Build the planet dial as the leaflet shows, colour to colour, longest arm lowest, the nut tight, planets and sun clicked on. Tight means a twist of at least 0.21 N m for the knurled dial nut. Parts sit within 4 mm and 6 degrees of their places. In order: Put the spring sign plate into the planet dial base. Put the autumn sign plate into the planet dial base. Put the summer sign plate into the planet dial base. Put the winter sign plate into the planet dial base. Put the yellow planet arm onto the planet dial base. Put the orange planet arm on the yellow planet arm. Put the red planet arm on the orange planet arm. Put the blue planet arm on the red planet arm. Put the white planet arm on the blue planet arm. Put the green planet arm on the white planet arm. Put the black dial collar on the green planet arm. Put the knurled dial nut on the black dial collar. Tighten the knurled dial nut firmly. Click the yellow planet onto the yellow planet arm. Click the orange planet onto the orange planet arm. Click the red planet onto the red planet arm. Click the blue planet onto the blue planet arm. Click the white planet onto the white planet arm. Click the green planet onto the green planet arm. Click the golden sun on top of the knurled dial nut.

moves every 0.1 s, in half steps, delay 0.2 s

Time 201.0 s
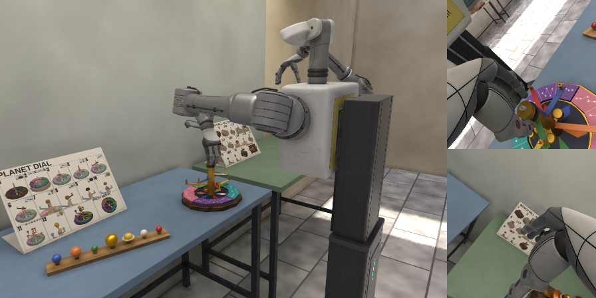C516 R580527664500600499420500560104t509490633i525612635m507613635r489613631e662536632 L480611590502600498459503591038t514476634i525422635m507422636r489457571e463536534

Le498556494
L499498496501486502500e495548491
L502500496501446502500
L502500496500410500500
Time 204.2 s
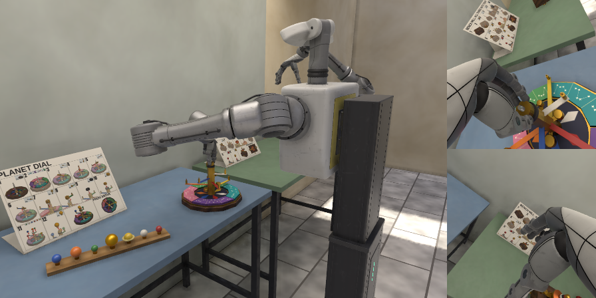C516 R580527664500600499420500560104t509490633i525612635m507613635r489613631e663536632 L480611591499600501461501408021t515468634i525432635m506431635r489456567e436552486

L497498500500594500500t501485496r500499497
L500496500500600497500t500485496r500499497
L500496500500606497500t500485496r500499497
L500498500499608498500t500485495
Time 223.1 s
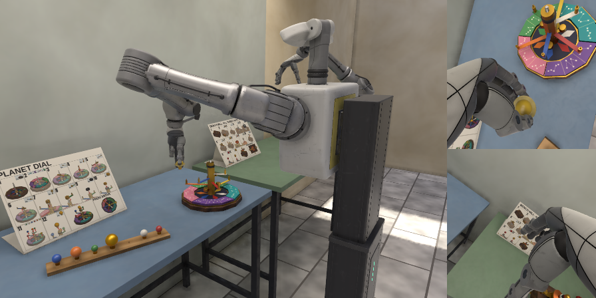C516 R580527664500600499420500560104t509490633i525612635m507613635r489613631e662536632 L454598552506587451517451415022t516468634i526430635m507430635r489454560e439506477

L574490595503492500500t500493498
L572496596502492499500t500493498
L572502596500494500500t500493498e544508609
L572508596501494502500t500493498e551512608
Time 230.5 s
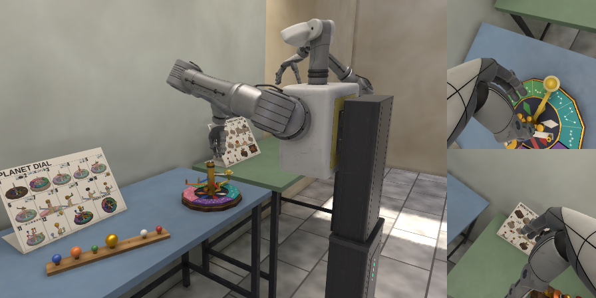C516 R580527664500600499420500560104t509490633i525612635m507613635r489613631e662536632 L487603601510591459540459418047t513481634i526417635m507417635r489457571e458511524

L418484402502490509500e453472406
L420494400502490509500e457484408
L417500397503488510500e461490403
L417504394503488510500e465496399
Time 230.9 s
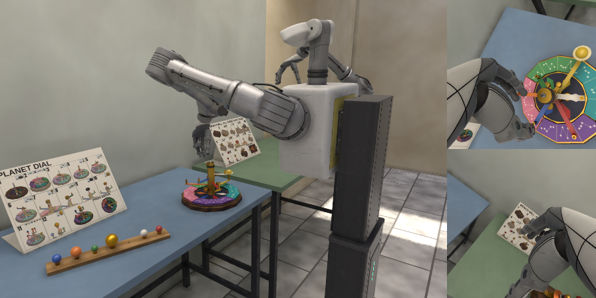C516 R580527664500600499420500560104t509490633i525612635m507613635r489613631e662536632 L469599580508593463549464420047t513481634i526417635m507417635r489457571e447504502

L419506396502488512500
L421506399502488512500
L421508399502490512500
L421514399502488512500e486512399
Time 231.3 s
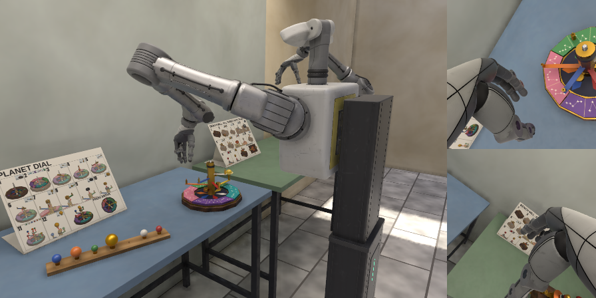C516 R580527664500600499420500560104t509490633i525612635m507613635r489613631e662537632 L449601556502594467560472425047t513481634i526417635m507417635r489457571e440504479

L421518402502488512500e492514403
L422522403502488512500e496520407
L425524404502488512500e500524409
L425526404503488513500e505524415
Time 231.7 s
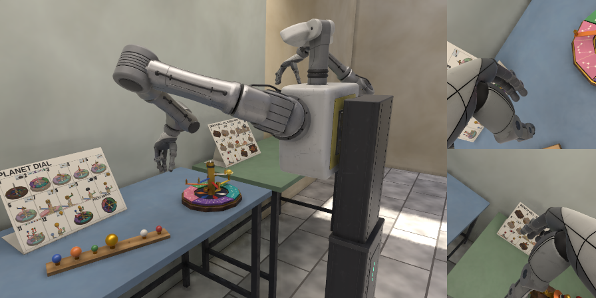C516 R580527664500600499420500560104t509490633i525612635m507613635r489613631e662537632 L433604538498595469567478429047t513481634i526417635m507417635r489457571e438507457

L423526405503488513500e510520421
L421528405502488512500
L421532402500488513500
L421532402500488513500
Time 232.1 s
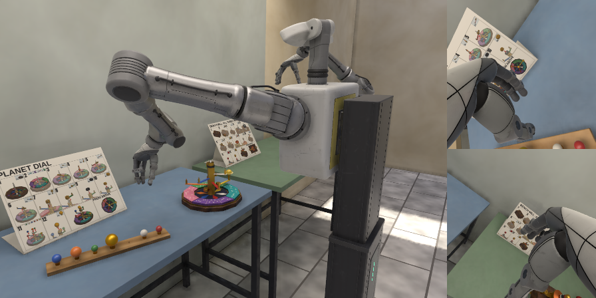C516 R580527664500600499420500560104t509490633i525612635m507613635r489613631e663537632 L417610518493595470575485435047t513481634i526417635m507417635r489457571e440512438

L422534403502488512500e517522442
L422534403502488512500e516520453
L422536403500488513500e514522457
L425536406500488513500e512526464
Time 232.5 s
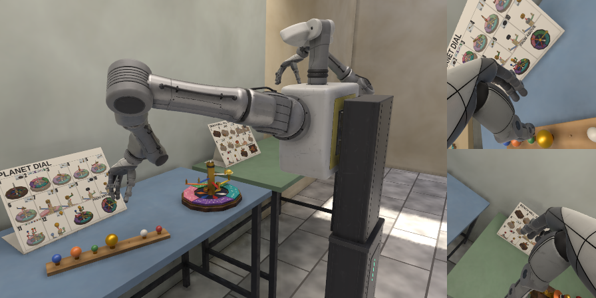C516 R580527663500600499420500560104t509490633i525612635m507613635r489613631e662537632 L399617497487594470581492442047t513481634i526417635m507417635r489457571e444517425

L425540409501488510500e508528472
L430540415501490510500e503528485
L439536426501492510500e501526489
L454534445501494507500e497524497
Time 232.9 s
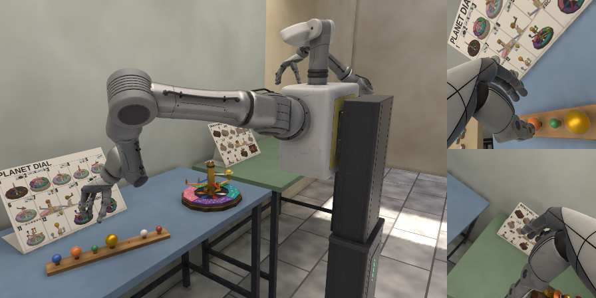C516 R580527663500600499420500560104t509490633i525612635m507613635r489613631e662536632 L382626477483593468586498449047t513481634i526417635m507417635r489457571e446522419

L469532463499496506500
L483524480501498504500
L494510492
L500500497
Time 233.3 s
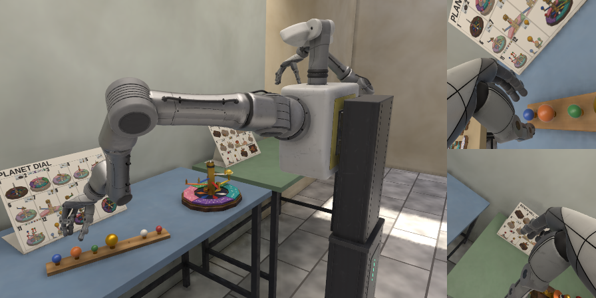C516 R579527663500600499420500560104t509490633i525612635m507613635r489613631e662537632 L375633469481592467588501452047t513481634i526417635m507417635r489457571e445527418

hold
hold
hold
hold
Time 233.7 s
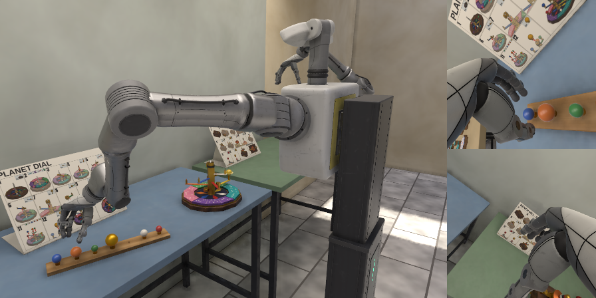C516 R579527663500600499420500560104t509490633i525612635m507613635r489613631e662537632 L374633468480593468588502452047t513481634i526417635m507417635r489457571e445527418

L501500502
hold
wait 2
L504518499498498501500
L504538499
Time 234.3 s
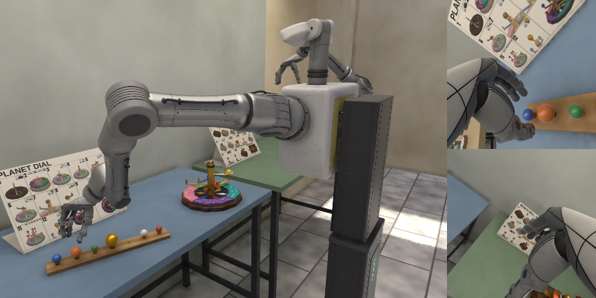C516 R580527663500600499420500560104t509490633i525612635m507613635r489613631e662536632 L374634469480592467588502452047t513481634i526417635m507417635r489457571e445527418

L502548499
L502544499
L502534499
L503522500t500498500i500502500m500501500
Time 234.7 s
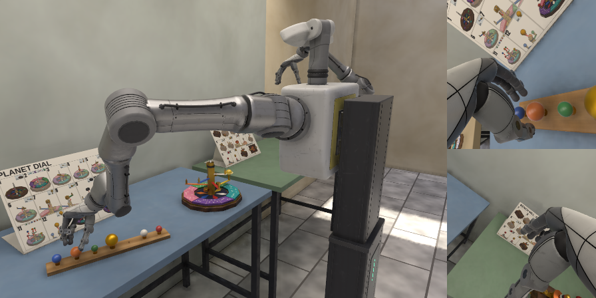C516 R579527664500600499420500560104t509490633i525612635m507613635r489613631e662536632 L375642469480592467588502453047t513481634i526417635m507417635r489457571e443533421

L503510500t501495500i500505500m500505500
L503504500t501492500i500508500m500508500
Lt502490500i500510500m500510500
Lt502489500i500511500m500511500
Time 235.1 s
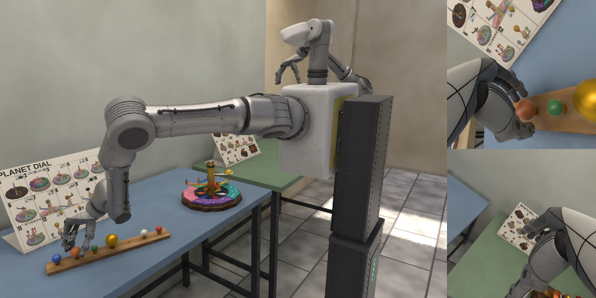C516 R580527663500600499420500560104t509490633i525612635m507613635r489613631e662537632 L375646469480592467588502453039t514477634i526422635m507422635r489457571e443536422

Lt500498500i500501500m500501500
Lt500495498i499501499m500501499r500500498
Lt500492498i499501499m500501499r500500497
Lt501491498i499505499m500505499r500500497
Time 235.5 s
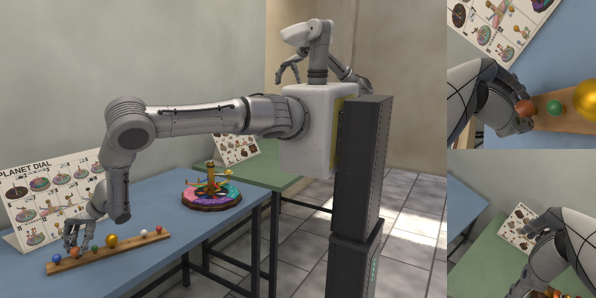C516 R579527663500600499420500560104t509490633i525612635m507613635r489613631e662537632 L375646469480592467588502453029t515472634i526427635m507427635r489457571e443536422

Lt500493499r500500497
L502492499t500493499r500500497
L502486499t500493498r500500497
L502478499t500492498r500500497
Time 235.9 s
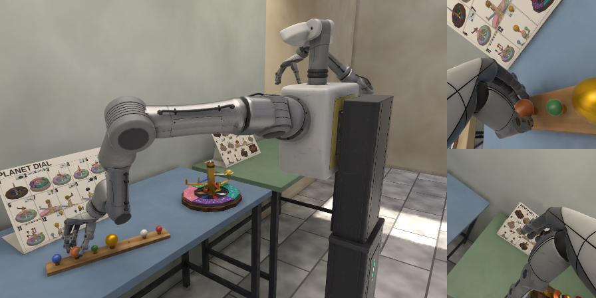C516 R579527663500600499420500560104t509490633i525612635m507613635r489613631e662537632 L375645469480592467588502453027t515471634i525428635m507428635r489457566e443536422

L505472503e500480503
L521458529500498500500t500492498r500499497e498470510
L540448560500494500500t500492498e492470522
L555452585500492500500t500492498r500499498e485478538
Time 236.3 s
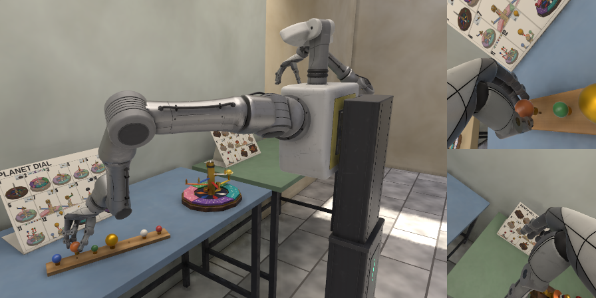C516 R579527663500600500420500560104t509490633i525612635m507613635r489613631e663536632 L376640471480592467588502453027t515471634i525428635m507428635r489456563e443531421

L562460599499492498500t500493498r500499499
L563468604499492498500t500493498i500504499
L561474605499492498500t500493498r500498499
L565478607499492498500t500493499e472500586
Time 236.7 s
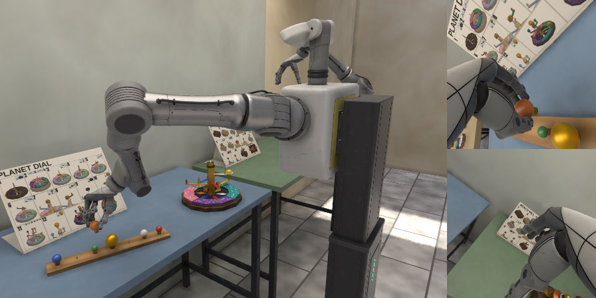C516 R580527664500600499420500560104t509490633i525612635m507613635r489613631e662536632 L389631491482592466591502459027t515471634i526428635m507428635r489455561e440528430

L568478607500492500500t500493499e474498594
L567476606500492500500t500492499e479498600
L564478602499492498500t500492498e485502604
L561476605497490500500t500492498e489502608
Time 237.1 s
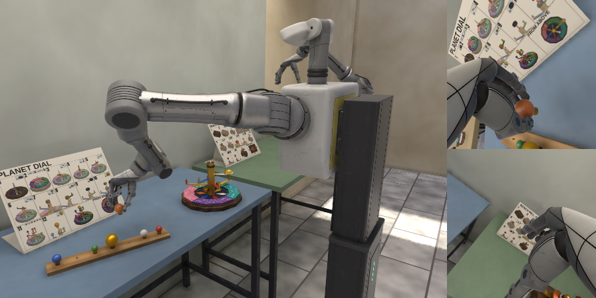C516 R580527664500600499420500560104t509490633i525612635m507613635r489613631e662537632 L402626514484593465593502464027t515471634i526428635m507428635r489453560e435528449

L562476609498490501500t500492498e495502616
L564480611500492500500t500493498e503502620
L564484611500492500500t500493498e510508619
L565484610500490500500t500493498e518508618
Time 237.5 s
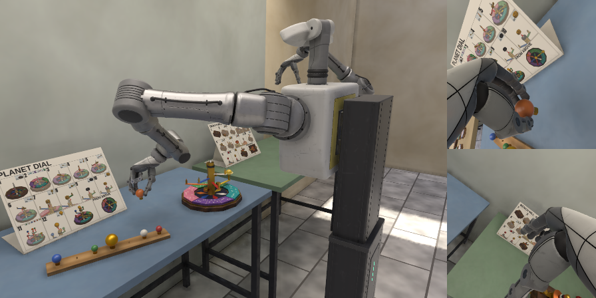C516 R580527664500600499420500560104t509490633i525612635m507613635r489613631e662537632 L416622537487592464596502471026t515471634i526428635m507428635r489453560e434528472

L564488605500490500500t500493499m500504498e525512614
L564490605500492500500t500493499e533516615
L564492605500494500500t500493499e541516612
L566494604500492500500t500492499e548518608
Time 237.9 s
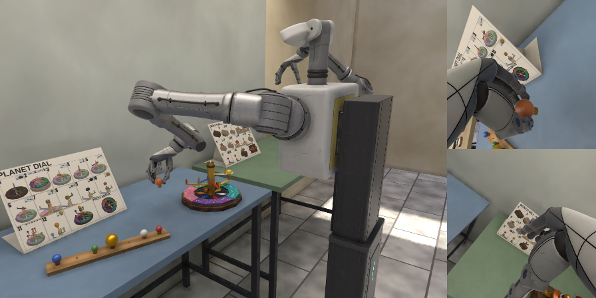C516 R580527664500600499420500560104t509490633i525612635m507613635r489613631e662537632 L430620561490592463597502477027t515471634i526429635m507428635r489453560e439531497

L566496601500492500500t500492499e554522603
L562496597501494502500t500492498e557524596
L556502586501496502500t500492498e559526586
L544514565503496500500t500492498e552528569
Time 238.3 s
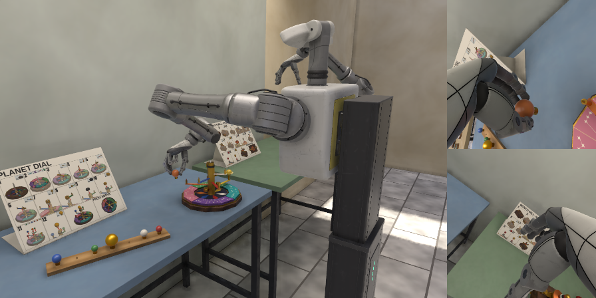C516 R580527664500600499420500561104t509490633i525612635m507613635r489613631e662536632 L445619586492592462599502484026t515471634i526429635m507428635r489453560e450535520

L529522544t500492498
L512518521t500492498
L503512503501500502500t500492498
L499506496t500493498
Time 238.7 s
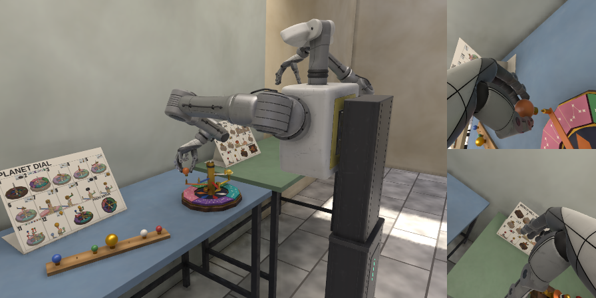C516 R580527664500600499420500560104t509490633i525612635m507613635r489613631e662536632 L450623595493592462599502485026t515471634i526428635m507428635r489453560e458540530

L499502496t500493498
Lt500493499
Lt500492499
Lt500492499
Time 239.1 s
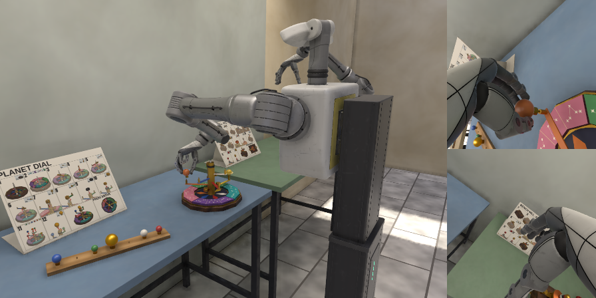C516 R580527664500600499420500560104t509490633i525612635m507613635r489613631e662536632 L450624595492592462599502485026t515471634i526429635m507428635r489453560e459541530

L499498496t500492498
Lt500492498
Lt500492498
Lt500492498
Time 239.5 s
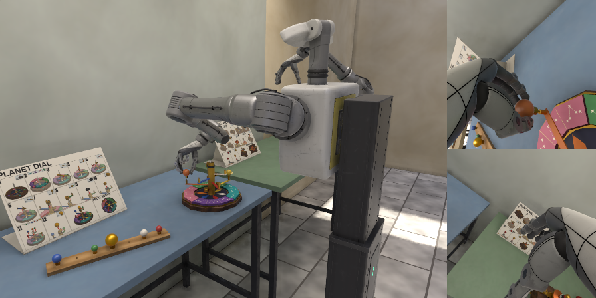C516 R580527664500600499420500560104t509490633i525612635m507613635r489613631e662536632 L450624594492592462599502485026t515471634i526429635m507428635r489453560e458541530

L501498494t500492498
Lt500493498
Lt500493498
Lt500492498
Lt500492499
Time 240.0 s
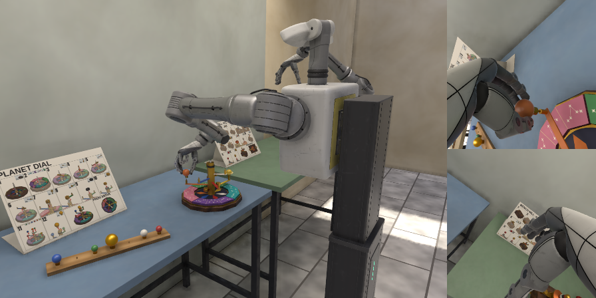C516 R580527664500600499420500560104t509490633i525612635m507613635r489613631e662536632 L450624594492592462599502485026t515471634i526429635m507428635r489453560e458541530

L500498497498500501500t499492499
L503500497497500505500t499492499
L503500497495500509500t500492498
L503500497496500511500t500492498
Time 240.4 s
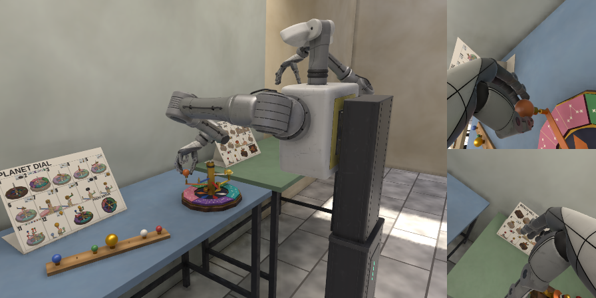C516 R580527664500600499420500560104t509490633i525612635m507613635r489613631e662536632 L450624594491592461599504485026t515471634i526429635m507428635r489453560e459541531

L503502497496500508500t500492498
L502506496498500504500t499492498
L500510497t499492498
L500510497t499492498
